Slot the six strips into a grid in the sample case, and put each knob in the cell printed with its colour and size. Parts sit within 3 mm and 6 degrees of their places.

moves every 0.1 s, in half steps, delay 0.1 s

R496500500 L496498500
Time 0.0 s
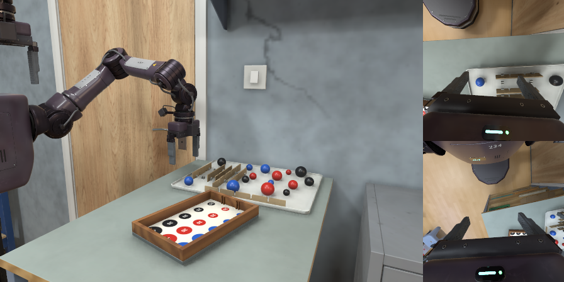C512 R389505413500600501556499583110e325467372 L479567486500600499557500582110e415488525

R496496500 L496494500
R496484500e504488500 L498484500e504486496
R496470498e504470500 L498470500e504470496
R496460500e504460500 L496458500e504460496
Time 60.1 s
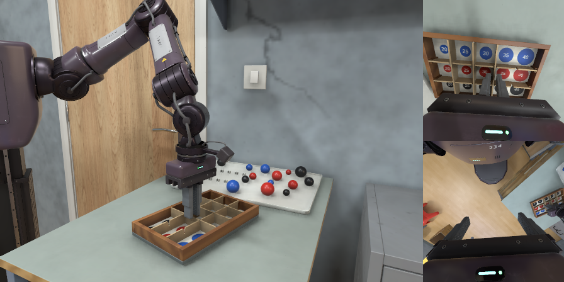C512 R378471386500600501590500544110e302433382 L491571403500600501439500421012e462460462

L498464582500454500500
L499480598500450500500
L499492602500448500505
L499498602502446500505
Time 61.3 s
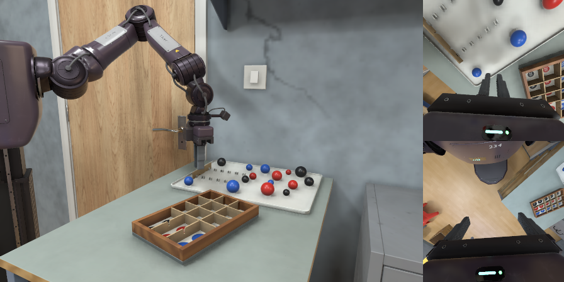C512 R378471387500600501590500544110e302433382 L493566467499600499548500412014e440456507

L497498602500448500500
L498500594500452500500
L498504584502456500500
L499510568502464500500
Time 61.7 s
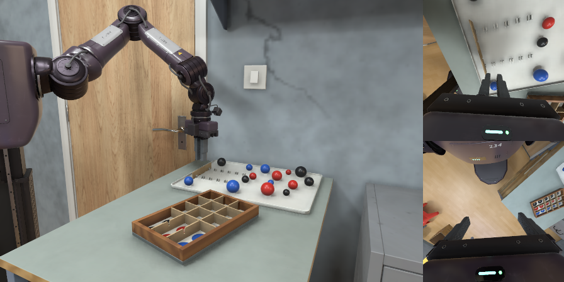C512 R378471386500600500590499544110e302433382 L493567488499600499577500437014e433456512

L498514552500472500500
L498518534500480498500
L499520520502486498500
L497514512502492500500
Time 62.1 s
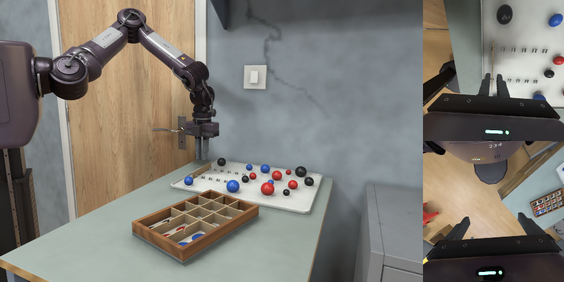C512 R378471386500600500590500544110e302433382 L494571498499600499588500453014e433458514

L498510506500496500500
hold
hold
hold
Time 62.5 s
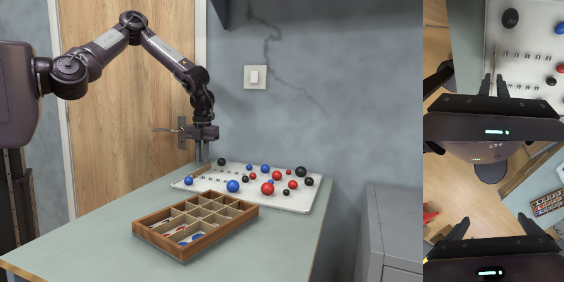C512 R378471386500600500590500544110e302433382 L494573500499600500590501456014e433459515

L498508502500502500500
L498520504
L498524502
L498524502
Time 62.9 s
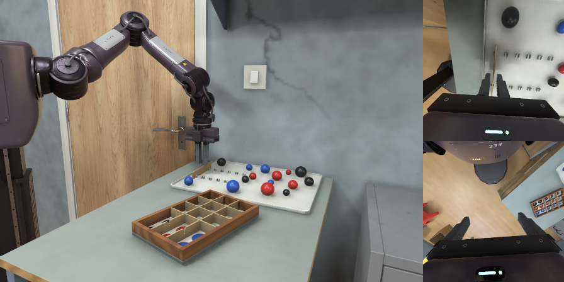C512 R378471386500600500590499544110e302433382 L494576500499600500589501455014e435461515

L498520502
L498514502
L498508500
L498506500
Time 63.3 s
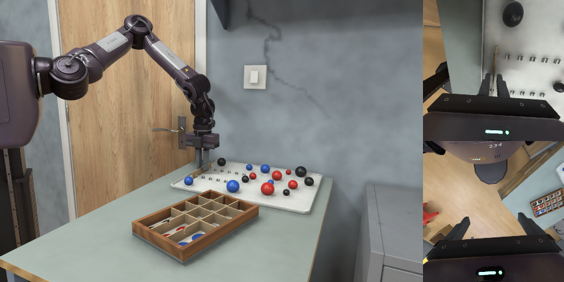C512 R378471386500600500590500544110e302433382 L494581500499600500589501455014e437462515

hold
hold
hold
L496498502500502500486
hold
